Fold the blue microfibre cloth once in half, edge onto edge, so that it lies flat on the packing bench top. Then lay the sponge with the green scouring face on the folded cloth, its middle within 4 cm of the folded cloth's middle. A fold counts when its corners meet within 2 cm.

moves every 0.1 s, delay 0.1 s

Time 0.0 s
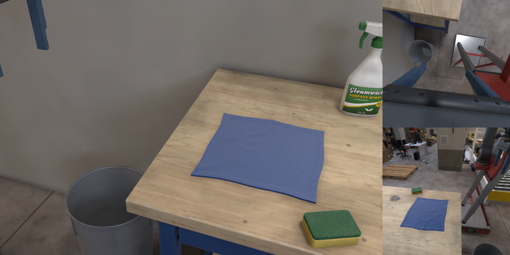C534 R413591434500600501466500406128e381482340

hold
R506502501500499500500
R516506503500498500496
R528511506500497500500
R537515509500495500492
R544517510500493500500
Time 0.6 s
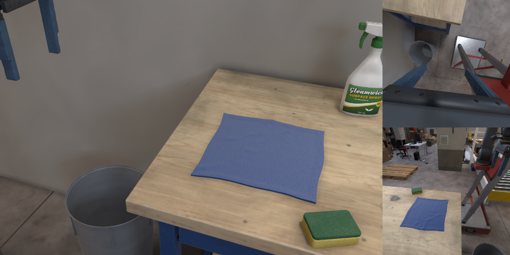C534 R426596437499600501472500404116e384482348

R548519510499491499489
R549519510500490499500
R549520511500489499485
R549521510500488499500
R549522511500487499483
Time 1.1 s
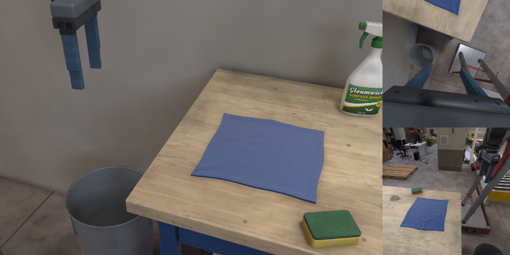C534 R449605442499600500489500401090e397486364

R549521511500486499500
R548521511499484499482
R548522511499483498500
R547523510500482498486
R544522509500482499500
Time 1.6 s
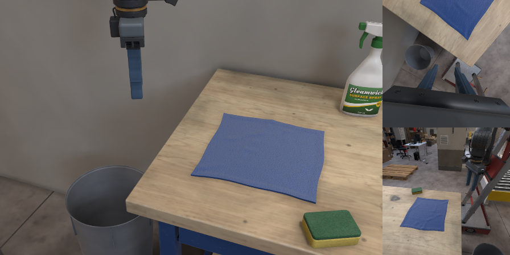C534 R474617447500600499517499402040e413494378

R541522509500481499489
R538521509500481499500
R535520508500481499495
R533520508500482499500
R531520507500482499500
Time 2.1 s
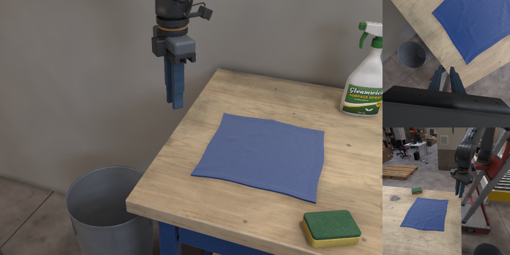C534 R493628452501600498549498413024e428505388

R529520506500482499500
R526519506500481499500
R524519505499481499500
R522520504499482499500
R520521504500482499500
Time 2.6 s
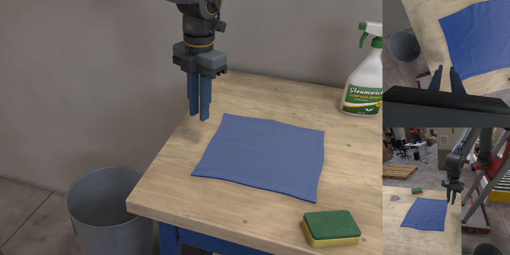C534 R507639454502600497575496434024e438516394

R518521504500482499500
R515521504500483499500
R511520503500485499500
R508517501500488499500
R504514500500491499500
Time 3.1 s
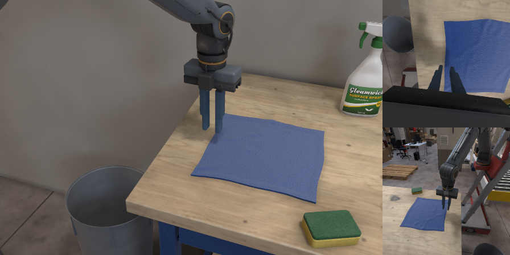C534 R514649456504600498591495459024e444524397

R501509500500494499500
R500504500
hold
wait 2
R499501500
R498503500
